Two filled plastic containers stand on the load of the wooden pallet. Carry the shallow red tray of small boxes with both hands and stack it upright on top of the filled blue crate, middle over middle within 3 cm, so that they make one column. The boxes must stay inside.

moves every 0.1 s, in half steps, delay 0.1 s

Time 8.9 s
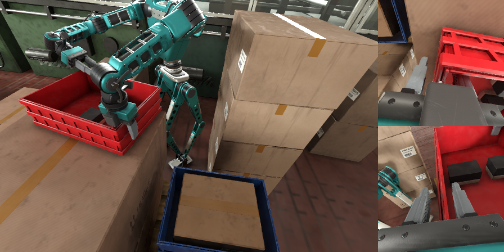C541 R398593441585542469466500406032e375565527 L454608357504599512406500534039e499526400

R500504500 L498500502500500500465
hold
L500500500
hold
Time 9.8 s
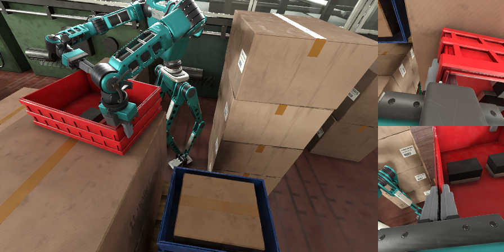C541 R398594441586541469466500406008e375565527 L454608357504599511406500534008e499525400

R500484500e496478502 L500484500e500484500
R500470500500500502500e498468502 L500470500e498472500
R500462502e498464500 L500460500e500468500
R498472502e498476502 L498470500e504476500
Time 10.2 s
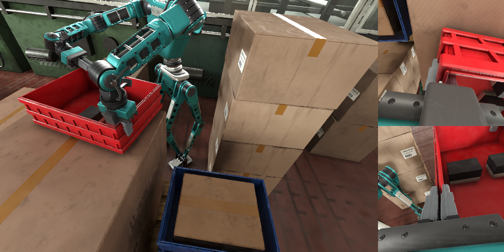C541 R399589441586541469466500406009e375560527 L454603357505599512406500534009e498521400

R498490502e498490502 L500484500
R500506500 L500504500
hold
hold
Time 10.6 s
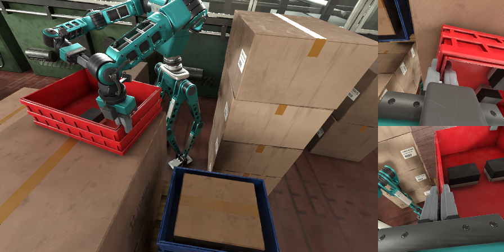C541 R398589441585542469466500406008e375559527 L454602357504599512406500534010e499520400

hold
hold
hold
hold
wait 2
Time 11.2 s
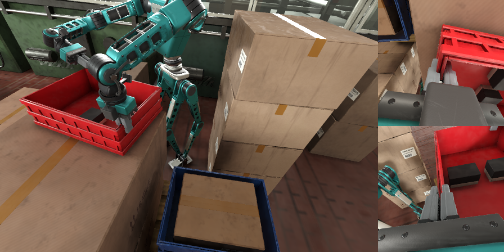C541 R398589441585542469466500406003e375559527 L454602357504599512406500534008e499520400

R500500500500500500538 L498502500500500500529
hold
hold
hold
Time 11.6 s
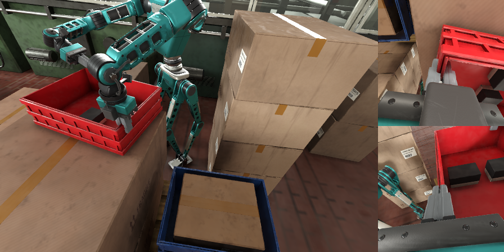C541 R399589441585542469466500406010e375559527 L454602357504599512406500534016e499520400

hold
L502498500
hold
hold
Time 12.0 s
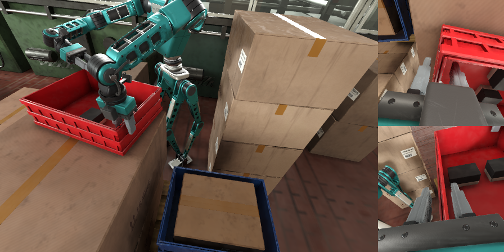C541 R399589441585542469466500406038e375559527 L454602357504599512406500534037e499520400

hold
R500504500 L500504500
R500510500 L500510500e492498501
R502516500 L500518500e484494505
R502522500 L500522500e477494506
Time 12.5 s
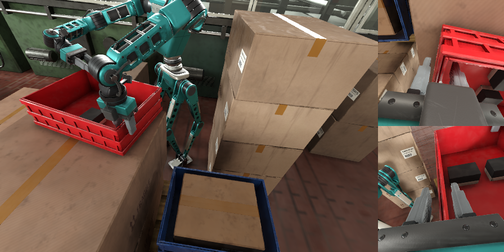C541 R399590441585542469466500406038e375560527 L454603357504599512406500534037e497519400

R502522500 L500520500e479496506
R502516500 L500514500e479494506
R500510500 L500508500e486496505
R500504500 Le494498501
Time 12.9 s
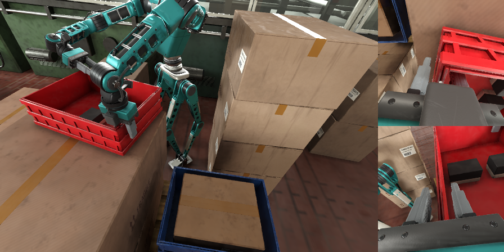C541 R399594441585542469466500406038e376562527 L454607357504599512406500534037e493519402

hold
hold
R500500500500502500462 L502500500500500500463
R500500500
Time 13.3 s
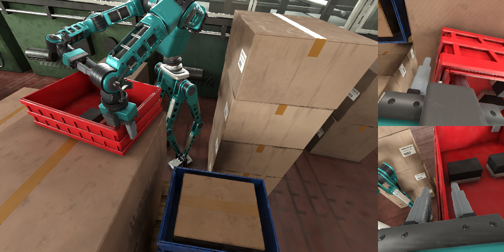C541 R399594441585542469466500406038e376562527 L454608357504599512406500534037e493518401

R500500502500500500500 L500500500
hold
hold
hold
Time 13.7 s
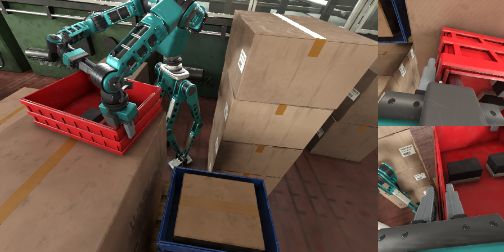C541 R399594441585542469466500406012e376562527 L454608357504599512406500534013e493518401

hold
R500502500
hold
hold
hold
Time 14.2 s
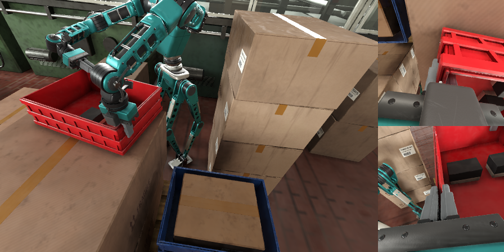C541 R399594441585542469466500406008e376562527 L454607357504599512406500534008e493518401

L500500498500500500500
hold
R500500500 L500498500
R500494500 L500492500
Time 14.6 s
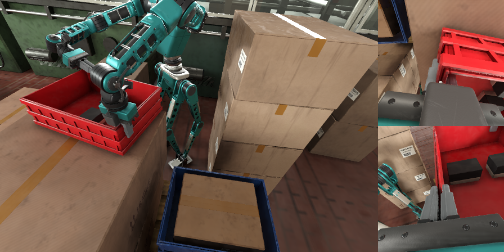C541 R399594441585542469466500406008e376562527 L454608357504599511406500534008e493518401

R500484500 L500482500
R500470502 L500468500e516492499
R500458502 L500456500e522490498
R500456502 L500454500e526488498
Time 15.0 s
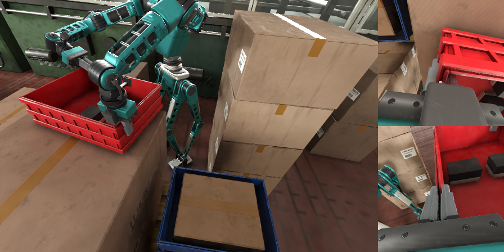C541 R399590441586541469466500406008e375560528 L454603357505599512406501534008e495517401

R498458502 L500452500
R498464502 L498460500
R498474502 L498470500
hold
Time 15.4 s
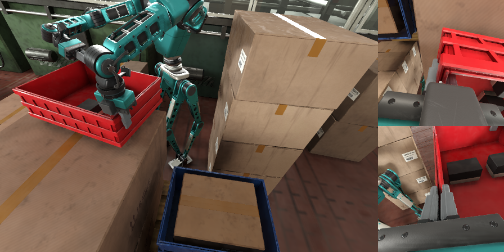C541 R399583441585542469466500406008e374557528 L454596357505599512406501534008e497515402

R500494502
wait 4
L500492502
R500494504 L502490502
hold
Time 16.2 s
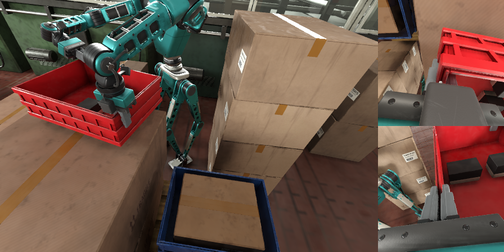C541 R399582441585542469466500406008e373557529 L454596357505599512406501534008e498514402

hold
L500494500
hold
R506496503 L508494499
R518496500 L520492498
R536496497500500502500 L539492496
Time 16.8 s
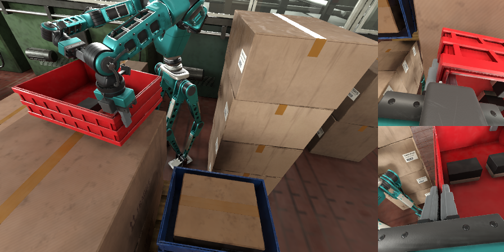C541 R400582441585542469466500406008e373557529 L455596357505599512406501534008e499514402

R551496495 L553494495
R565498494 L569494492
R577498491 L581494491
R585496490500498502500 L591494490500498502500
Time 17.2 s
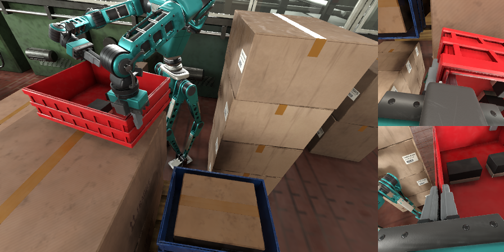C541 R413583439585542469466500406008e374559529 L468596355505599511406501534008e511513402

R589494492 L593494493
R591496492 L593496493
R589498494500498500500e512500481 L593496495
R589496494e514500475 L595494495500498502500
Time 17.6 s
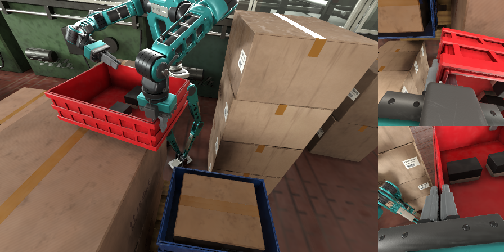C541 R432583436585543470467500406008e376560525 L488596353504599512406500533008e528514404

R589496496e514500475 L595494495e567514516
R589496498e517498473 L595494497500498502500e562516520
R588496500498498500500e519498472 L593492498e562518524
R588496500e521496470 L592494500e556516523
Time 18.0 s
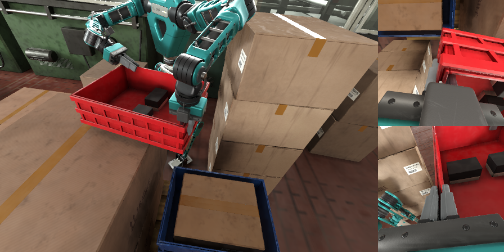C541 R452583435586543471468500405008e380560519 L509596353504599512405500532008e542518408

R588496502500498500500e525494468 L592494502500498502500e546504524
R588494504e527494466 L594492505e534488525
R590496506e527492464 L594492507e526480522
R587494510500498500500e529488465 L594490509500498500500e520478522
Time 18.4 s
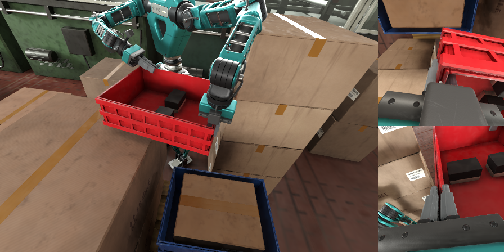C541 R472583435586543472469500405008e386559512 L530597353504599512405500531008e550517414

R585494512e531484465 L589488510e516478520
R577496513e529484469 L581490512e514484517
R567496512e527484472 L569490512e511488515
R551494511e522484476 L555490509
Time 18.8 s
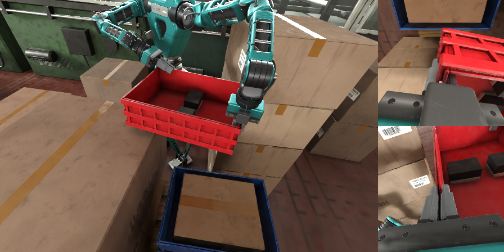C541 R490583437586543473470500405008e393557505 L549597356504599512405500530008e554514417

R537494507e518484482 L540490506
R520496506e511490489 L524490504
R506496505e502492496
Re500494498
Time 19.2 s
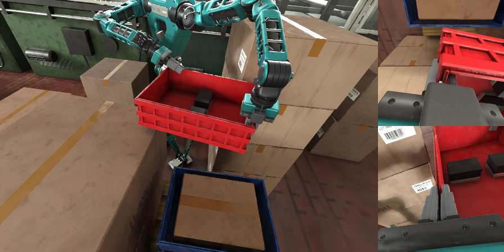C541 R498583438586542473470501405008e396556502 L556596357504599512405500530008e554513418

Re498494500
Re498494500
Re498494500
Re498490498
Le496496500
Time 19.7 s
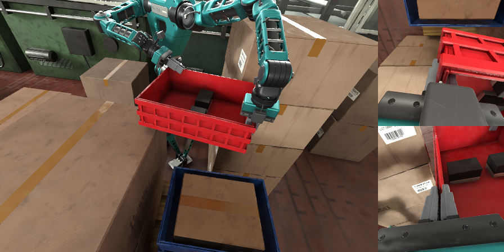C541 R498583438586542473470501405008e396555502 L556596357504599512405500530008e554513418

R498496502 L500492500e486486495
Le477478492
L498490500498500502500e475478490
Le473482489
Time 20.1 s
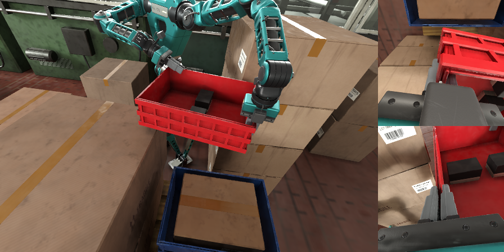C541 R498583438586542473470500405008e396555502 L556597357504599512405500530008e550509417

Le473480489
Le467478487
hold
hold
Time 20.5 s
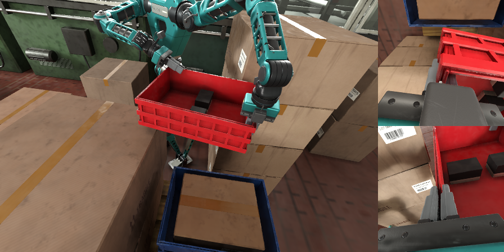C541 R498583438586542473470500405008e396555502 L556596357504599512405500530008e545506415

hold
hold
hold
Re502516504
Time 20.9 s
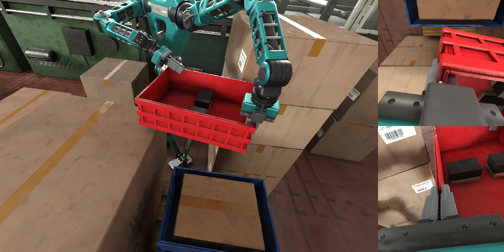C541 R498583438586542473470500405008e396555502 L556596357504599512405500530008e545506415

Re505538509
Re509548511
R498496502498500500500e513550511
Re517552514
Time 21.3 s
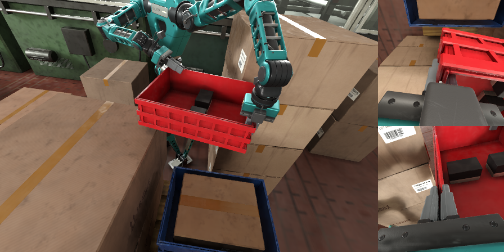C541 R498583438586543473470500405008e398565505 L556596357504599512405501530008e545506415

R504496502e519540508 L506492503
R516496505 L518494504
R531494507500500500500 L532494505
R545494510 L545494508500500502500e529516511
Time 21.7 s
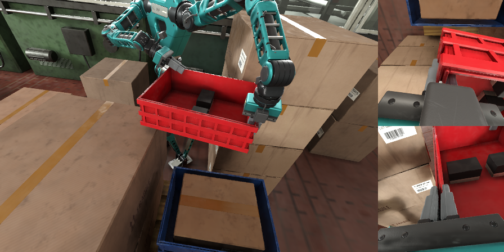C541 R501583438586543473470500405008e402570504 L560596357504599512405501530008e547507415

R555502511 L557502509e539526514
R563518514 L565516512e541538512
R555540511 L555538509e532546503
R533564509 L534562505e517552492
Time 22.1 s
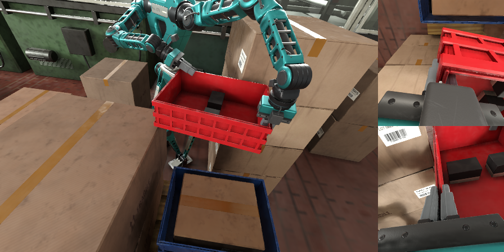C541 R514588440586543473470500405008e409572501 L573602359504599512405500530008e554515417

R512578505498500500500 L512574501498500502500e505550486
R502584502496500502500 L502572498494500503500
R498584502494500501500 L498566498491500505500
R498586502492500503500 L496564498489500505500
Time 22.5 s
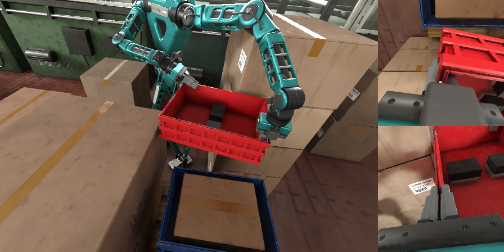C541 R516607440586542472471497404008e414581505 L575619359503600509404500530008e555526415

R498586502492502503500 L496562496489500505500
R498584500492502503500e535550533 L496562496489500505500
R498584500494500503500e541550534 L498564498492500503500
R498584502496500502500e542538526 L498568498
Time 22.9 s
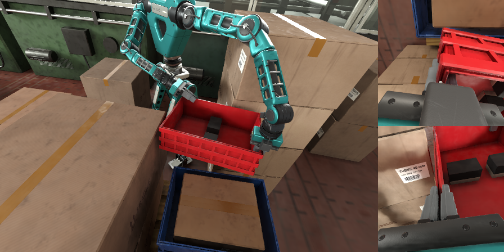C541 R516627440586542470471491405008e422593513 L575635358501600503404500530008e555536413

R498570502e535524517 L498558500496500502500
R498542502e521512508 L498532500
R498520502e510504501 L500514500498500504500
R498514502e506502499 L498508500
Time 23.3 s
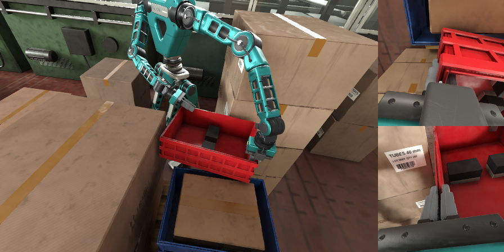C541 R516638440586541469471490405008e428597516 L575645358501600502404500530008e553546412

R498512502e506502501 L498506500
R498508502500500502500e504500500 L500502500
R498504500e500498498 L498498500
Re498498498
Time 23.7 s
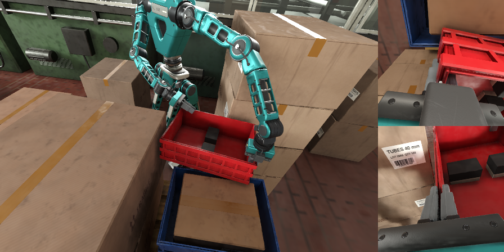C541 R516641440586541469471489405008e430597516 L575647358501600501404500529008e552548412

hold
L498498500
hold
hold
L500494500500500502500
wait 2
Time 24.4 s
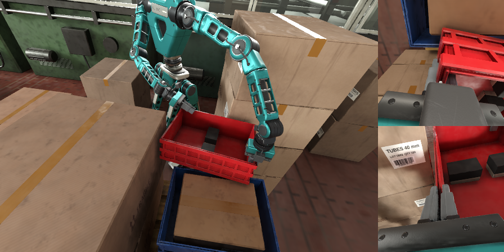C541 R516641440586541469471490405008e430597516 L575647358501600501404501529008e552548412

hold
hold
R498498502
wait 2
L500498502500500500540
L500498502500500500540
L500498500500500500540
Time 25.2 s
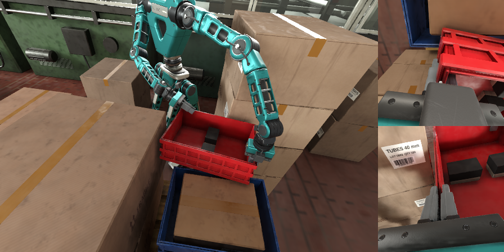C541 R516641440586541469471490405008e430598516 L575647358502600501404501529016e552547412

L498502504500500502540
L496502504500500502540
L498500502500500500540
L500500500500500500532
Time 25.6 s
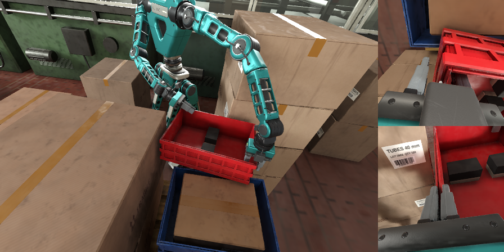C541 R516641440586541469471490405008e430598516 L575647358501600501404501529052e552547412

hold
L500500502
hold
L500496502
